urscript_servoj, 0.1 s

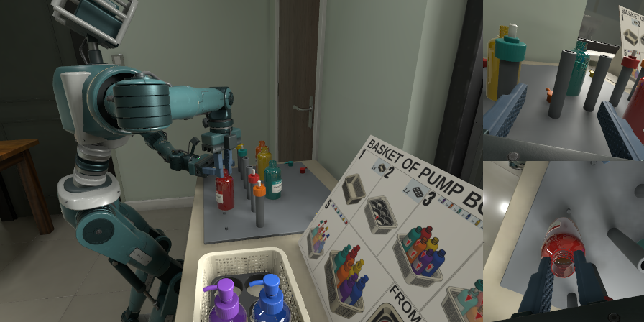R joints 66 102 -69 141 -89 85 -63, 254 -363 945, 0 0 -100, 98 22 0, 24. L joints 40 8 -95 100 -52 -37 -89, 339 -228 895, 51 -86 0, -86 -51 0, 80. Torso joints 380. Base. Camera -114 -1010 1241, 52 78 -34, 82 -57 -4
servoj([1.1554, 1.7804, -1.2063, 2.4524, -1.5520, 1.4814, -1.1045]) # right
rq_move(200) # right
servoj([0.7009, 0.1330, -1.6580, 1.7526, -0.9008, -0.6372, -1.5487]) # left
rq_move(70) # left
set_torso([0.380])
set_base([0.000, 0.000, 0.0000])

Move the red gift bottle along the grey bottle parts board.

servoj([1.1659, 1.7818, -1.1892, 2.4528, -1.5319, 1.5001, -1.1057]) # right
rq_move(255) # right
